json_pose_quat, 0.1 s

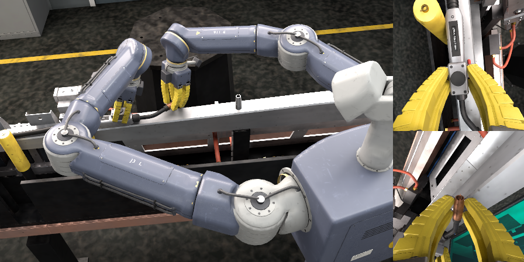R 614 271 1080, -6 17 -98, -94 -34 0, 17. L 611 451 1102, 8 34 -94, 97 -25 -1, 31. Camera -341 451 2008, 65 -17 -74, -32 -95 -6
{"right": {"position": [0.614, 0.271, 1.080], "rotation": [0.054, -0.814, 0.574, 0.076], "gripper": 0.017}, "left": {"position": [0.611, 0.451, 1.102], "rotation": [0.110, -0.780, -0.600, -0.139], "gripper": 0.031}}

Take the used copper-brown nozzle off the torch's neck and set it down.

{"right": {"position": [0.616, 0.264, 1.080], "rotation": [0.053, -0.815, 0.573, 0.075], "gripper": 0.001}, "left": {"position": [0.610, 0.452, 1.101], "rotation": [0.110, -0.780, -0.600, -0.138], "gripper": 0.003}}
